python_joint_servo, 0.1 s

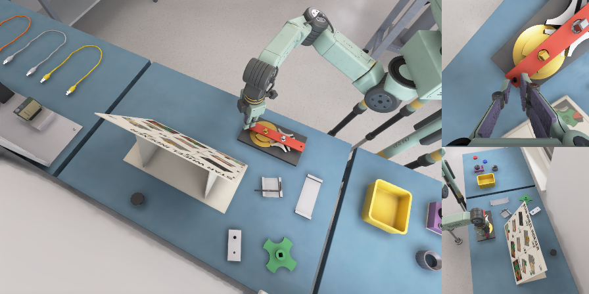R joints 41 104 -77 97 -74 100 -143, 717 87 65, -1 1 -100, -38 93 1, 18. Torso joints 573. Base. Camera 823 506 776, -1 -40 -92, -100 -2 2
arm.servo_j([0.713, 1.818, -1.349, 1.699, -1.284, 1.750, -2.490])
arm.gripper.move(0.018)
torso.move(0.573)
base.move(0.000, 0.000, 0.000)

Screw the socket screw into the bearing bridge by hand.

arm.servo_j([0.708, 1.798, -1.338, 1.705, -1.302, 1.764, -2.683])
